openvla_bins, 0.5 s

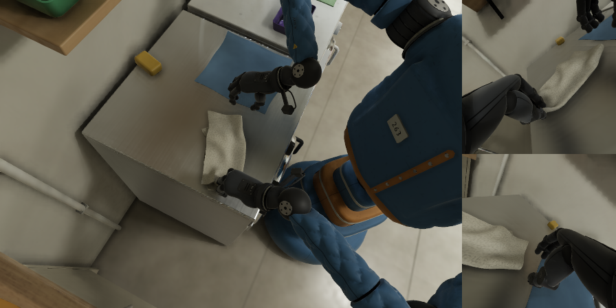R 40 -152 830, -19 35 92, -92 -39 -4, 42, tips 17 17 124, 26 76 124, 6 76 125, -15 76 121. L -2 87 769, -29 24 93, 85 52 13, 0, tips 16 -37 125, 24 -54 126, 6 -53 126, -13 -48 121. Camera 1618, 9 -39 -92

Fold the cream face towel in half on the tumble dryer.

93 141 135 128 126 109 94 129 133 128 128 126 128 128 126 128 128 125 128 128 128 128 128 128 128 0 128 128 128 128 128 128 128 128 128 128 128 128
